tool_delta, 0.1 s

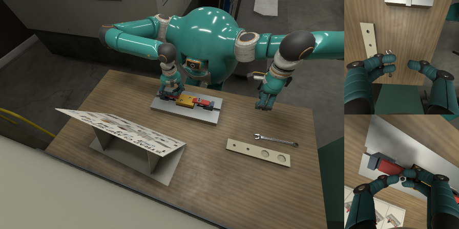R -52 586 493, 0 100 0, 98 0 20, 4, tips 0 -13 130, 12 9 130, -12 7 130. L 291 498 355, 0 100 0, 32 1 95, 22, tips 0 20 130, 12 -18 130, -12 -19 130. Base. Camera 660, -8 84 54, 100 9 0

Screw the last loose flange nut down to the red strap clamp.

R501501500500500558496t500505497i500496498m500497498 L500500500500500500501t500500500i500500500m500500500 B500500500
